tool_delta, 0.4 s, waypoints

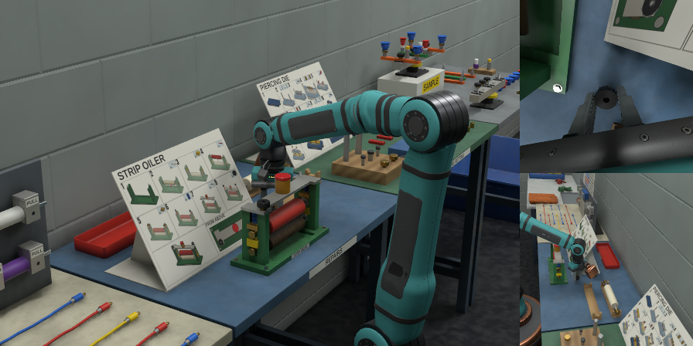R 37 871 2113, 0 100 0, -100 0 9, 31. Base. Camera 1724, 0 34 94, 100 0 0

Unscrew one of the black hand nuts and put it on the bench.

R499500511500500500469
